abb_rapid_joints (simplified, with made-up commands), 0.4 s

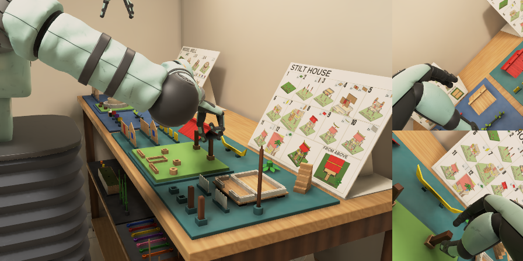R joints 57 28 -62 96 54 -103 108, 513 -43 87, 3 -4 -100, 100 -5 3, 17, tips 13 19 105, 13 60 105, 5 37 62. L joints -12 98 47 115 125 -98 58, 375 417 410, 0 0 -100, -100 0 0, 81, tips 13 10 103, 18 -89 104, 3 -90 105. Torso joints 304. Base. Camera 77 -902 388, 40 87 -28, 91 -41 0
T_ROB_R: MoveAbsJ [57.4,27.8,-62.3,96.4,53.8,-103.0,107.6], v10, fine, tool0;
T_ROB_R: g_MoveTo 17.2;
T_ROB_R: Set_thumb [12.9,18.6,104.5];
T_ROB_R: Set_index [12.6,60.3,105.4];
T_ROB_R: Set_middle [5.3,36.5,62.0];
T_ROB_L: MoveAbsJ [-11.9,97.9,47.0,115.0,124.6,-98.5,58.4], v10, fine, tool0;
T_ROB_L: g_MoveTo 80.6;
T_ROB_L: Set_thumb [12.7,10.3,103.3];
T_ROB_L: Set_index [17.8,-89.0,104.3];
T_ROB_L: Set_middle [3.4,-89.5,105.3];
Set_torso [304.0];
Set_base [0.0,0.0,0.0];

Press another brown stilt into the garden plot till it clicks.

T_ROB_R: MoveAbsJ [58.4,31.4,-61.0,102.5,59.0,-107.9,110.3], v80, fine, tool0;
T_ROB_R: Set_thumb [12.8,18.4,104.5];
T_ROB_R: Set_index [12.6,59.8,105.7];
T_ROB_R: Set_middle [5.2,36.6,62.2];
T_ROB_L: MoveAbsJ [-11.8,98.0,47.3,115.0,124.8,-98.8,58.5], v10, fine, tool0;
Set_torso [303.0];
Set_base [0.0,0.1,0.0];
